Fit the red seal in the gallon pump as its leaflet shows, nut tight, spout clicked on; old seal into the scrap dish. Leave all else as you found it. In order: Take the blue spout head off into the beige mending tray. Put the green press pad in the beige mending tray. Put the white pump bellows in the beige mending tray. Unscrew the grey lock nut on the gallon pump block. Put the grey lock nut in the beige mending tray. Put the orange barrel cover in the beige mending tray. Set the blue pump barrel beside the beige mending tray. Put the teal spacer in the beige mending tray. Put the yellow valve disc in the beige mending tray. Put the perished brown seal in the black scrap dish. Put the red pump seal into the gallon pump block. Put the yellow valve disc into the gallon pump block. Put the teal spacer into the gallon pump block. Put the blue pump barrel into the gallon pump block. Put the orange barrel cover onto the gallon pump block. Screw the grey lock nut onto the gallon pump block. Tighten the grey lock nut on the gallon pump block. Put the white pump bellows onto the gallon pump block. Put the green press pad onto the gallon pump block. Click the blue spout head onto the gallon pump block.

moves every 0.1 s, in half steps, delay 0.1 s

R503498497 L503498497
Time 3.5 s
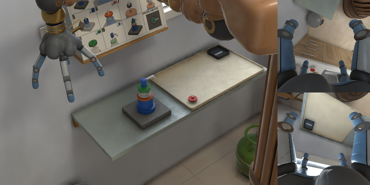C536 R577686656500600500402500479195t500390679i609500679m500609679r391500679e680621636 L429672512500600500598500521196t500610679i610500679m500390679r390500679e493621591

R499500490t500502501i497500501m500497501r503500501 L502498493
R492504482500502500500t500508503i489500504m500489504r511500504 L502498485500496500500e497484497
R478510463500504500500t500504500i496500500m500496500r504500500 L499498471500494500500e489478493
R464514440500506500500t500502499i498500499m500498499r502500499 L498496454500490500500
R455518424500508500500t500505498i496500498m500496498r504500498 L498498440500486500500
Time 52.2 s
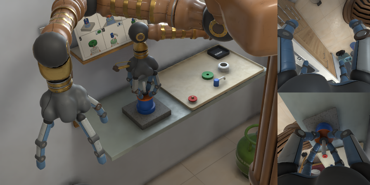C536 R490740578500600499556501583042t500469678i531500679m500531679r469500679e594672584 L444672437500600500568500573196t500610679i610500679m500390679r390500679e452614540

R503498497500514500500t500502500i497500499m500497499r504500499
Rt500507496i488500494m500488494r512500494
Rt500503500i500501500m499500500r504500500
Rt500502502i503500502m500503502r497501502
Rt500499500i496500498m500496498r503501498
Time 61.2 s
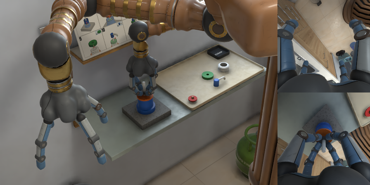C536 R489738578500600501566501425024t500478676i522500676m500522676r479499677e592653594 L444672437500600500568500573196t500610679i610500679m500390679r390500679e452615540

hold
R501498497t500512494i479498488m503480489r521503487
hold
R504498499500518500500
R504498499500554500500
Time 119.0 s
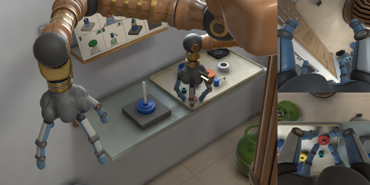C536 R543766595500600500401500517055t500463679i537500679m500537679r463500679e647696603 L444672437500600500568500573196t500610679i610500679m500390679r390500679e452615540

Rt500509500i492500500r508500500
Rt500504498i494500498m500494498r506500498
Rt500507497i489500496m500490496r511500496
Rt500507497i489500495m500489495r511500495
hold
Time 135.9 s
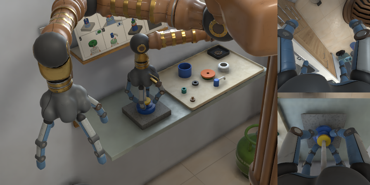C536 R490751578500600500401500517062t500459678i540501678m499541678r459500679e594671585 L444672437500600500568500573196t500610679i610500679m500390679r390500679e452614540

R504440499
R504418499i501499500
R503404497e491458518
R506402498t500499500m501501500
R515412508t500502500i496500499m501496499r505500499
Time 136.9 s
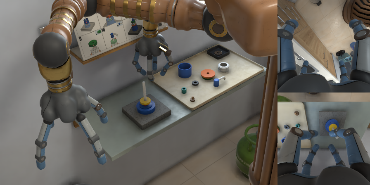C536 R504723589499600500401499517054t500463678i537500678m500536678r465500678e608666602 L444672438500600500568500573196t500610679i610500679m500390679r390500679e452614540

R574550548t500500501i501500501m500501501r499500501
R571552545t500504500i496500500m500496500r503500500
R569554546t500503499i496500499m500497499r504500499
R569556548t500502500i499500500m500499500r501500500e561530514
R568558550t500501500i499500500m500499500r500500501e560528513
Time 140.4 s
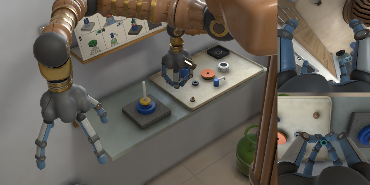C536 R524748603500600500402500517019t500481678i519500678m500520678r481500678e628681607 L444672437500600500568500573196t500610679i610500679m500390679r390500679e452615539

R449426457
R447426458
R445426457
R444428455
R442432455
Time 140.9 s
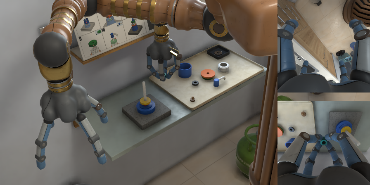C536 R508728591501600500402501517019t500481678i519500678m500520678r481500678e611670603 L444672437500600500568500573196t500610679i610500679m500390679r390500679e452615540

R437442453e427448468
R432456450e425450461
R439476452e434462456
R452494460
R472506477
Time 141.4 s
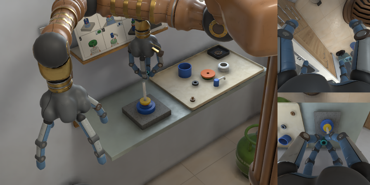C536 R492718580501600500402501517019t500481678i519500678m500520678r481500678e596660595 L444672437500600500568500573196t500610679i610500679m500390679r390500679e452615540

R491514490
R501510497
hold
hold
hold
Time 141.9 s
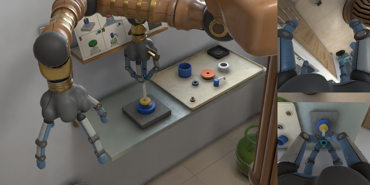C536 R489721578500600500401500517019t500481678i519499678m500520678r481500678e593660591 L444672438500600500568500573196t500610679i610500679m500390679r390500679e452614540

R504504499r511501494
R506508498
R506512498
R503512497
R503508497
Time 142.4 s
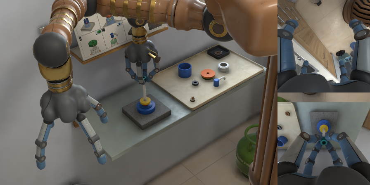C536 R490723578500600500402500517019t500481678i519499678m500520678r481500678e593661591 L444672437500600500568500573196t500610679i610500679m500390679r390500679e452614540

hold
hold
hold
R503508497
R503520497
R503538497
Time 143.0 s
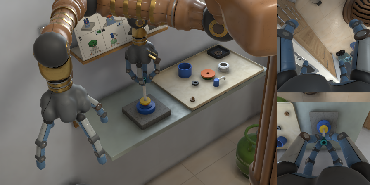C536 R490725578500600500402500517019t500481678i519499678m500520678r481500678e593662591 L444672437500600500568500573196t500610679i610500679m500390679r390500679e452614540

R503554497
R504564499
R502564499
R501552497
R502538499e494506487
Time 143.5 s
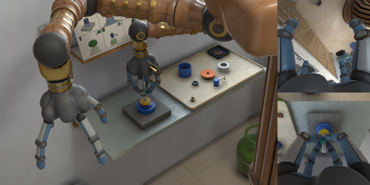C536 R490741578501600500402501517019t500481678i519500678m500520678r481500678e594669586 L444672437500600500568500573196t500610679i610500679m500390679r390500679e452614540

R504528499e495502491
R504518499t500505498i492502496m499492496r509500496
R501508497t500502500i497501499m500497499r503500499
R502502499t500499500i501500500m500501500r499500500
Rm500501500r499500500
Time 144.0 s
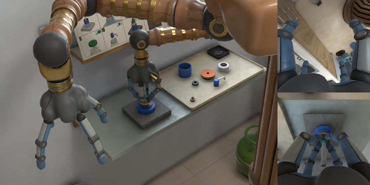C536 R489748578501600500401501517020t500481679i520500679m500521679r480500679e594670585 L444672437500600500568500573196t500610679i610500679m500390679r390500679e452614540

Rt500498499i502500499m500502499r498500499
Rt500497500i502500500m500502500r498500500
Rt500494500i506500500m500506500r494500500
Rt500492501i508500501m500508501r491500501
hold
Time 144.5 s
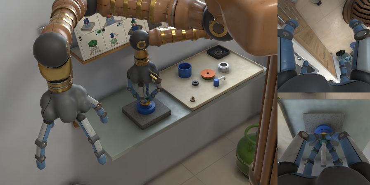C536 R490748578500600500401500517030t500475678i524500678m500525678r476500678e594670585 L444672437500600500568500573196t500610679i610500679m500390679r390500679e452614540

hold
R503482497m500501500r499500500
R503462497
R503434497
R505412496
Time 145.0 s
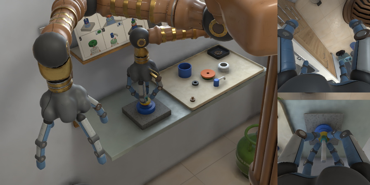C536 R490742578500600500402500517040t500471679i530500679m500530679r470500679e594668588 L444672437500600500568500573196t500610679i610500679m500390679r390500679e452614540

R506398498e489456518
R509398503t500498500i502500500m500502500r498500500e492454521
R529422518e511472528
R551452534t500498500i502500500m500502500
R572486549t500497500i503500500m500503500r497500500
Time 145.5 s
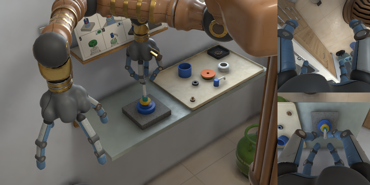C536 R494718581500600500402500517043t500469679i531500679m500531679r469500679e599661597 L444672437500600500568500573196t500610679i610500679m500390679r390500679e452614540

R585514557
R588530561t500496500i504500500m500504500r496500500e574534542
R586534559t500498500m500502500r498500500e573530538
R583536558t500496500i505500500m500505500r495500500e573532532
R584538555t500498500i502500500m500502500r497500500e575532525
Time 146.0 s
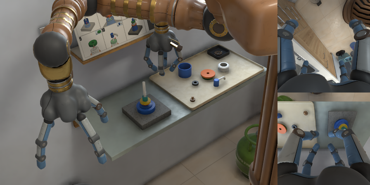C536 R516723597499600500401499517051t500464679i536500679m500535679r465500679e621672609 L444672438500600500568500573196t500610679i610500679m500390679r390500679e452615539

R582536556t500495500i505500500m500505500r495500500e574530521
R581538557t500498500i502500500m500502500r498500500e572528517
R576540562t500494500i506500500m500506500r495500500e567524515
R571542568t500498500i502500500m500503500r498500500e562518512
R557542576t500494500i506500500m500506500r494500500e547510508
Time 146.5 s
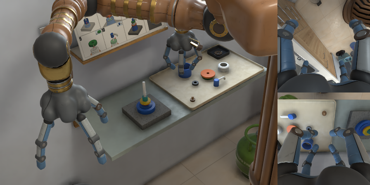C536 R537735614500600500401500517064t500458679i541500679m500541679r459500679e643680614 L444672437500600500568500573196t500610679i610500679m500390679r390500679e452615539

R539540584t500498500i502500500m500502500r497500500e528498508
R514534592t500494500i506500500m500506500r493500500e499486509
R494530594t500498500i502500500m500502500r498500500e475478508
R483526587t500495500i506500500m500506500r495500500e461474504
R483524572e458476500
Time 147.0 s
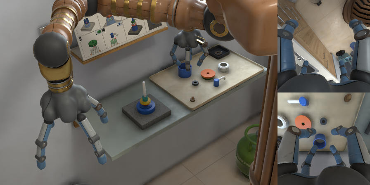C536 R542746639501600499401501517075t500452679i547500679m500547679r453500679e643676616 L444672437500600500568500573196t500610679i610500679m500390679r390500679e452615539

R489522545
R497520518
R499510504
hold
hold
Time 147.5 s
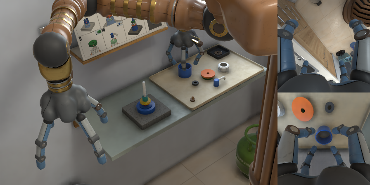C536 R540751648501600499401501517082t500449679i551500679m500551679r450500679e639675616 L444672437500600500568500573196t500610679i610500679m500390679r390500679e451615539

hold
hold
R503498497
R503502497
R504512499
R502522499
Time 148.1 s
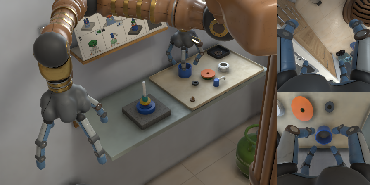C536 R540752648500600500401500517083t500449679i551500679m500551679r450500679e639676615 L444672437500600500568500573196t500610679i610500679m500390679r390500679e452615539

R501530497
R501530497
R502522499
R502512499t500506500i494500500m500494500r506500500
R503504497t500512500i488500500m500489500r511500500
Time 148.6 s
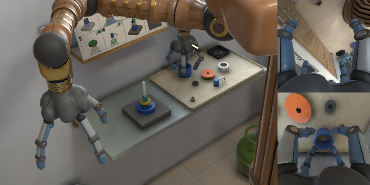C536 R540759648501600500402501517082t500449679i551500679m500551679r450500679e638678613 L444672437500600500568500573196t500610679i610500679m500390679r390500679e452615539

R503500497t500502500i498500500m500498500r502500500
Rt500505498i493500498m500493498r507500498
Rt500509497i488500496m500488496r512500496
Rt500513496i483500494m500483494r517500494
Rt500510497m500485495r515500495
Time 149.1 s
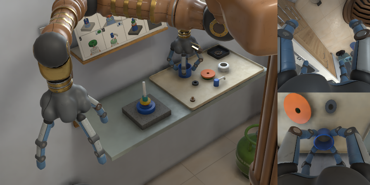C536 R540760648500600500401500517063t500459678i542500678m500542678r459500678e638678613 L444672437500600500568500573196t500610679i610500679m500390679r390500679e452615539

R503492497
R505480494
R509470481r514501495
R515464455e523502507
R521460433e531508505
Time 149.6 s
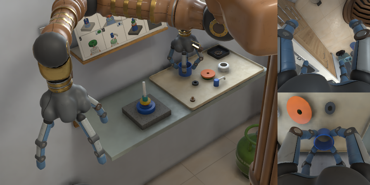C536 R541755645500600500401500517063t500459678i541500678m500542678r459500678e642679615 L444672437500600500568500573196t500610679i610500679m500390679r390500679e452615539

R521458418e529514499
R512454410e513512496
R498448413e494504495
R480446416e472494496
R463446421
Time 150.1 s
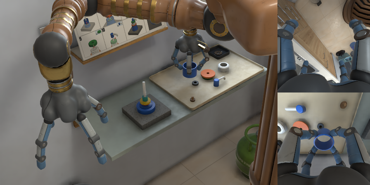C536 R543742623499600501402499517063t500459678i541500678m500542678r459500678e646681614 L444672437500600500568500573196t500610679i610500679m500390679r390500679e452615539

R448446428
R439446437
R432448444
R431448446e421460487
R431446448e420456485
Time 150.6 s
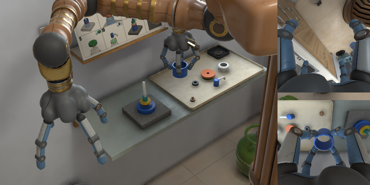C536 R526728605501600500402501517063t500460678i541500678m500542678r459500678e627674611 L444672437500600500569500573196t500610679i610500679m500390679r390500679e452615539

R431446448e420458479
R431448446e420458473
R430448444e420456466
R428454445e420456460
R426464444e421458454
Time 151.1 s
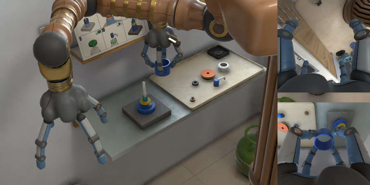C536 R506714590501600500402501517063t500460678i541500678m500542678r459500678e606662603 L444672437500600500568500573196t500610679i610500679m500390679r390500679e452614540

R431482446e428468451
R441508453e440480450
R458540467
R481566485i486501495
R499582496
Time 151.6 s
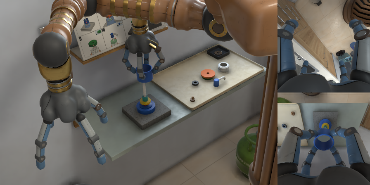C536 R490717578501600500402501517063t500460678i541500678m500542678r459500678e593659591 L444672437500600500568500573196t500610679i610500679m500390679r390500679e452614540

R506584500
R506582498
R503580497e501528483
R503570497e498520486
R504548499e496514487
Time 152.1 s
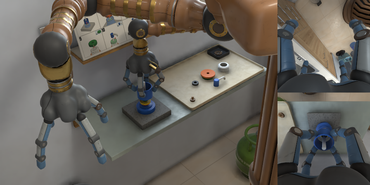C536 R490740578501600500402501517063t500460678i541500678m500542678r459500678e594668587 L444672437500600500568500573196t500610679i610500679m500390679r390500679e452615540

R504524499
R504508499
hold
hold
hold
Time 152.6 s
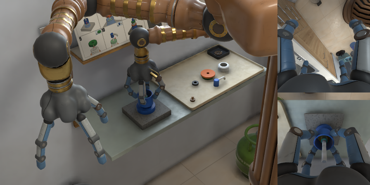C536 R490745578500600500401500517063t500460678i541500678m500542678r459500678e594669587 L444672437500600500568500573196t500610679i610500679m500390679r390500679e452614540

R501500497
R501504497
R501508497
R501510497
R503508497
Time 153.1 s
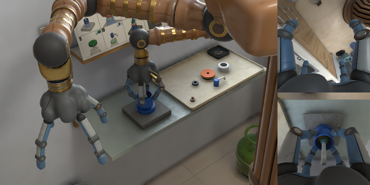C536 R490747578500600500401501517063t500460678i541500678m500542678r459500678e594670586 L444672437500600500568500573196t500610679i610500679m500390679r390500679e452614540

R504504499
hold
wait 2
Rt500505498i493501498m500493498r507501498
Rt500499500i499500500m500499500r501500500
Ri501500500m500501500r499500500
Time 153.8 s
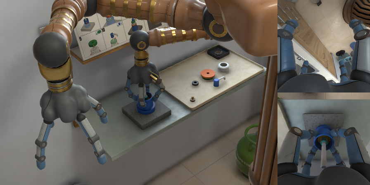C536 R490748578500600500401500517064t500459678i542500678m500542678r459500678e594670585 L444672437500600500568500573196t500610679i610500679m500390679r390500679e452614540

Rt500498500i502500500m500501500r499500500
Rt500498500i502500500m500502500r498500500
Rt500497500i502500500m500502500r498500500
Rt500493500i506500500m500507500r493500500
Rt500493500i506500500m500506500
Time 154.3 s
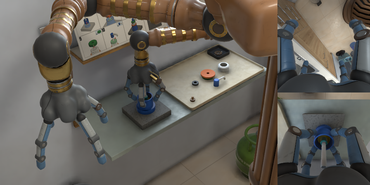C536 R490748578500600500401500517073t500454678i546500679m500547679r454500679e594670585 L444672437500600500568500573196t500610679i610500679m500390679r390500679e452614540

Ri505500500r495500500
R501494497i503500500
R502482499
R504464499
R504436499
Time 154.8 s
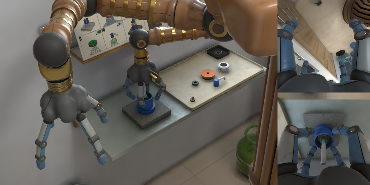C536 R490744578500600500402500517082t500449678i551500679m500551679r450500679e594669587 L444672437500600500568500573196t500610679i610500679m500390679r390500679e452614540

R504412499
R506406500e491460518
R513416507e498462520
R535448525r499500500e517484528
R557482541e541508537
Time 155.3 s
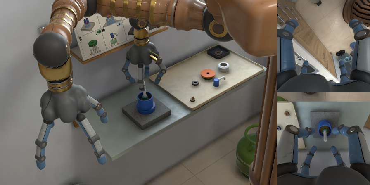C536 R493723581500600500401500517082t500449678i551500679m500551679r449500679e597663594 L444672437500600500568500573196t500610679i610500679m500390679r390500679e452614540

R573512553e559526542
R581526558t500499500i501500500m500501500e568534542
R584534562e573536538
R582534562e571532532
R581534558e572530528
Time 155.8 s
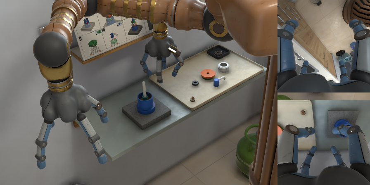C536 R512729596499600500401499517084t500448678i552500679m500552679r449500679e614670605 L444672438500600500568500573196t500610679i610500679m500390679r390500679e452615540

R583534558e572528524
R584534560e572526522
R582534560t500499500m500501500r499500500e571524520
R582534560e570522516
R582532560e571520511
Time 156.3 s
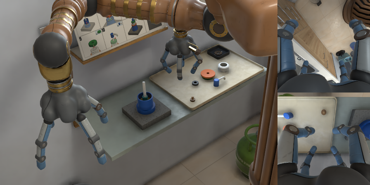C536 R536740615500600500401500517085t500447678i552500679m500552679r448500679e641681613 L444672437500600500568500573196t500610679i610500679m500390679r390500679e452615539

R582534560e568518508
R582534562i501500500r499500500e567516506
R582534560e564514505
R580532561e561510502
R574528555e554508500
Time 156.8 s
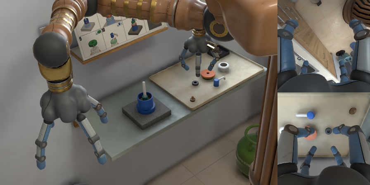C536 R558750632500600500401500517086t500447678i553500679m500553679r447500679e662686614 L444672437500600500568500573196t500610679i610500679m500390679r390500679e452615539

R562524545e544506499
R540524527
R519522513
R507512502
R502502499
